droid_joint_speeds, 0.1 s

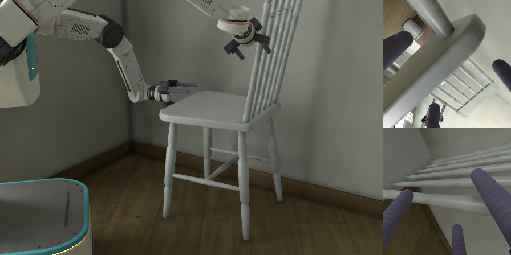R joints 129 -8 13 73 93 -39 -28, 822 91 731, 49 73 -48, 0 55 83, 86. L joints 79 37 -12 50 -94 111 -31, 695 563 446, 87 -49 0, 42 76 50, 116. Torso joints 380. Camera 315 -1495 1024, 17 93 -33, 98 -19 -2

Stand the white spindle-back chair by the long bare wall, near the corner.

[0.28, 0.08, -0.07, 0.36, 0.05, -0.18, -0.06, 0.00, -0.03, 0.15, -0.08, 0.05, -0.20, 0.29, -0.16, 0.00, 0.001]
